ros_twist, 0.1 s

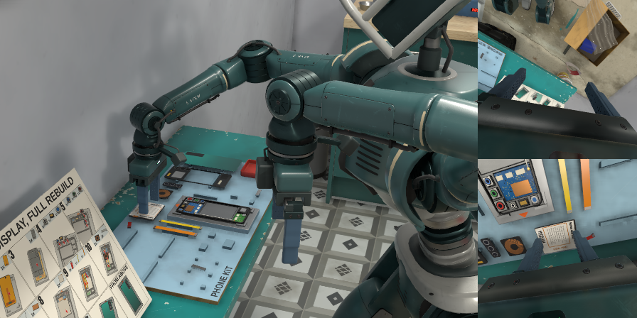R 528 -301 825, -1 0 -100, 35 94 0, 56. L 307 282 1098, 0 0 -100, 0 100 0, 110. Base. Camera 456 1147 1625, -8 -90 -43, -100 7 4

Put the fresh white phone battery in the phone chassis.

right_twist: {linear: {x: 0.002, y: 0.003, z: -0.001}, angular: {x: 0.02, y: -0.04, z: 0.00}}
right_gripper: {position: 0.084}
left_twist: {linear: {x: 0.000, y: 0.000, z: 0.000}, angular: {x: 0.00, y: 0.00, z: 0.00}}
left_gripper: {position: 0.110}
cmd_vel: {linear: {x: 0.000, y: 0.000}, angular: {z: 0.00}}
